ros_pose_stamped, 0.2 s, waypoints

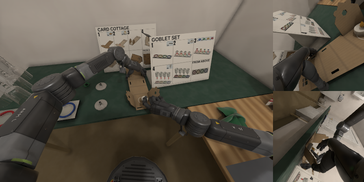R 463 -63 62, 94 24 -22, -25 97 -1, 57, tips 15 10 124, 24 83 126, 6 82 125, -10 40 63, -22 40 58. L 658 37 29, 13 3 -99, -25 97 0, 96, tips 15 18 119, 21 -110 122, 4 -109 124, -13 -109 121, -28 -102 104. Base. Head 3 40. Camera 163 4 474, 64 4 -77, 5 -100 -1
right_pose: {position: {x: 0.4627, y: -0.0629, z: 0.0615}, orientation: {x: -0.102, y: 0.774, z: 0.076, w: 0.620}}
right_gripper: {position: 0.0570}
right_thumb: {thumb_x: 0.0149, thumb_y: 0.0104, thumb_z: 0.1245}
right_index: {index_x: 0.0236, index_y: 0.0827, index_z: 0.1258}
right_middle: {middle_x: 0.0062, middle_y: 0.0823, middle_z: 0.1250}
right_ring: {ring_x: -0.0100, ring_y: 0.0401, ring_z: 0.0633}
right_little: {little_x: -0.0219, little_y: 0.0399, little_z: 0.0582}
left_pose: {position: {x: 0.6578, y: 0.0374, z: 0.0288}, orientation: {x: -0.126, y: 0.990, z: 0.008, w: 0.067}}
left_gripper: {position: 0.0960}
left_thumb: {thumb_x: 0.0145, thumb_y: 0.0181, thumb_z: 0.1192}
left_index: {index_x: 0.0212, index_y: -0.1099, index_z: 0.1224}
left_middle: {middle_x: 0.0042, middle_y: -0.1088, middle_z: 0.1239}
left_ring: {ring_x: -0.0126, ring_y: -0.1088, ring_z: 0.1211}
left_little: {little_x: -0.0277, little_y: -0.1015, little_z: 0.1037}
base: {forward: 0.0000, left: 0.0000, turn_left: 0.000}
head: {pan: 0.053, tilt: 0.699}

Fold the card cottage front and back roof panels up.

right_pose: {position: {x: 0.4628, y: -0.0632, z: 0.0615}, orientation: {x: -0.102, y: 0.774, z: 0.076, w: 0.620}}
right_gripper: {position: 0.0574}
right_thumb: {thumb_x: 0.0149, thumb_y: 0.0097, thumb_z: 0.1245}
right_index: {index_x: 0.0235, index_y: 0.0829, index_z: 0.1258}
right_middle: {middle_x: 0.0062, middle_y: 0.0825, middle_z: 0.1249}
right_ring: {ring_x: -0.0100, ring_y: 0.0401, ring_z: 0.0659}
right_little: {little_x: -0.0208, little_y: 0.0388, little_z: 0.0594}
left_pose: {position: {x: 0.6578, y: 0.0374, z: 0.0289}, orientation: {x: -0.126, y: 0.990, z: 0.008, w: 0.067}}
left_thumb: {thumb_x: 0.0136, thumb_y: 0.0138, thumb_z: 0.1204}
left_index: {index_x: 0.0212, index_y: -0.1041, index_z: 0.1245}
left_middle: {middle_x: 0.0042, middle_y: -0.1065, middle_z: 0.1243}
left_ring: {ring_x: -0.0125, ring_y: -0.1067, ring_z: 0.1218}
left_little: {little_x: -0.0277, little_y: -0.1020, little_z: 0.1037}
base: {forward: -0.0001, left: 0.0001, turn_left: 0.000}
